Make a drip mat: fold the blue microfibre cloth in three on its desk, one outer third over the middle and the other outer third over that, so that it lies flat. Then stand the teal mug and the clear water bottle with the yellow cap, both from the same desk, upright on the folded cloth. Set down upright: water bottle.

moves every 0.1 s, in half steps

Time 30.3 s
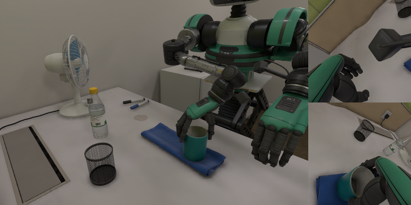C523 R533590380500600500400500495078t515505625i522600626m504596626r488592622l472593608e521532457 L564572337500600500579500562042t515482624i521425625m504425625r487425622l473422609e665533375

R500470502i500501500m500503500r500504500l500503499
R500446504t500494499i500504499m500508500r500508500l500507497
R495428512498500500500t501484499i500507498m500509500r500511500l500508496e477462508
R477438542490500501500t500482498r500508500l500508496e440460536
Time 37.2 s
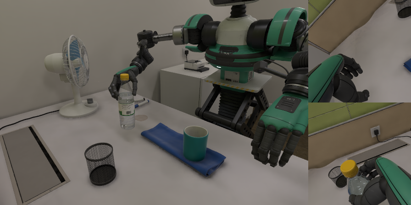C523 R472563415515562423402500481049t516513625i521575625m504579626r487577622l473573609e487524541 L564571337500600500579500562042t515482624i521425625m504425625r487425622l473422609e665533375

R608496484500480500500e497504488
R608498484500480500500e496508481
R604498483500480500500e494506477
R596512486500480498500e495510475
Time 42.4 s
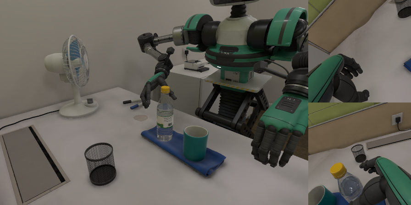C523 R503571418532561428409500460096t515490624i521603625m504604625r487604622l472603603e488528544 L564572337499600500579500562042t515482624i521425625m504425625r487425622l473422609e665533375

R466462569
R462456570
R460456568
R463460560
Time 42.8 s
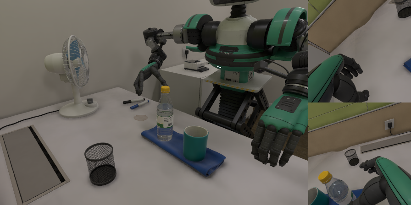C523 R495562432532561428408500460096t515490624i521603625m504604625r487604622l472603603e496521561 L564571337499600500579500562042t515482624i521425625m504425625r487425622l473422609e665532375

R471466549
R480476532
R488488519
R493494507
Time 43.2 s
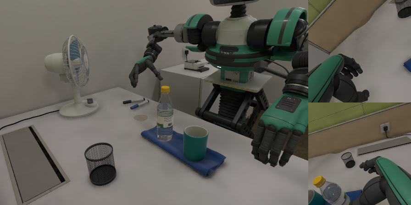C523 R491557440532561428409500459096t515490624i521603625m504604625r487604622l472603603e502518569 L564571337499600500579500562042t515482624i521425625m504425625r487425622l473422609e665533375

hold
hold
hold
hold
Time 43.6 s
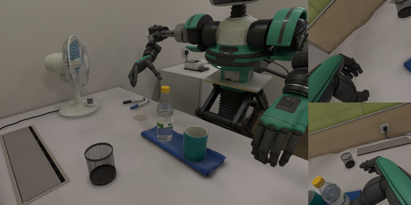C523 R490557440532561428409500459096t515490624i521603625m504604625r487604622l472603603e502518569 L564571337500600500579500562042t515482624i521425625m504425625r487425622l473422609e665533375

hold
hold
hold
hold
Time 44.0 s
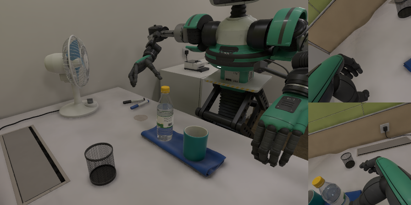C523 R490557440532561428409500459096t515490624i521603625m504604625r487604622l472603603e502518569 L564571337500600500579500562042t515482624i521425625m504425625r487425622l473422609e665533375

done
